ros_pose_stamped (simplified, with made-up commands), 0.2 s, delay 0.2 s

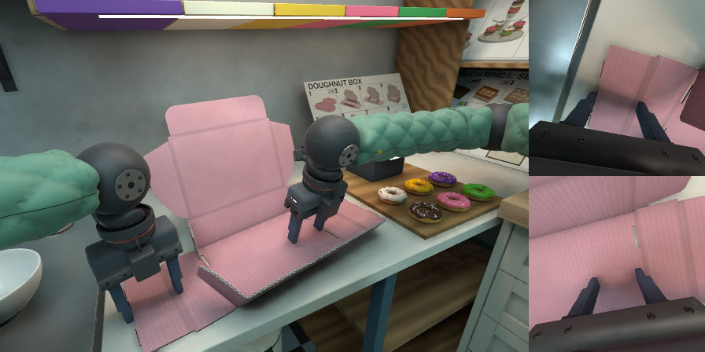R 613 -55 17, 27 1 -96, 4 -100 0, 60. L 613 250 14, 1 -4 -100, 11 -99 4, 67. Base. Camera 245 258 354, 79 -47 -40, -53 -85 -4
right_pose: {position: {x: 0.6130, y: -0.0554, z: 0.0167}, orientation: {x: -0.991, y: -0.021, z: -0.134, w: 0.003}}
right_gripper: {position: 0.0603}
left_pose: {position: {x: 0.6134, y: 0.2499, z: 0.0138}, orientation: {x: 0.998, y: 0.057, z: 0.003, w: 0.020}}
left_gripper: {position: 0.0670}
base: {forward: 0.0000, left: 0.0000, turn_left: 0.000}

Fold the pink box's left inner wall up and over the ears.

right_pose: {position: {x: 0.6130, y: -0.0554, z: 0.0006}, orientation: {x: -0.991, y: -0.019, z: -0.130, w: 0.002}}
right_gripper: {position: 0.0604}
left_pose: {position: {x: 0.6147, y: 0.2478, z: 0.0142}, orientation: {x: 0.998, y: 0.057, z: -0.011, w: 0.024}}
left_gripper: {position: 0.0659}
base: {forward: 0.0000, left: -0.0001, turn_left: 0.000}
